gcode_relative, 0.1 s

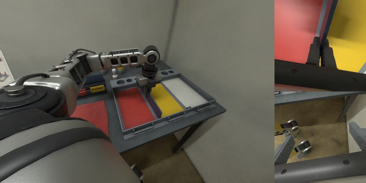R 378 -172 1046, 20 51 -84, 93 -36 0, 110. L 413 262 884, 0 0 -100, 88 -47 0, 5. Base. Head 42 42. Camera 102 56 1231, 55 50 -67, 67 -74 0

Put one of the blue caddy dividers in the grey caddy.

T2 G91 G1 X-0.6 Y0.0 Z-2.1 A0.0 B0.0 C0.0 S0.8
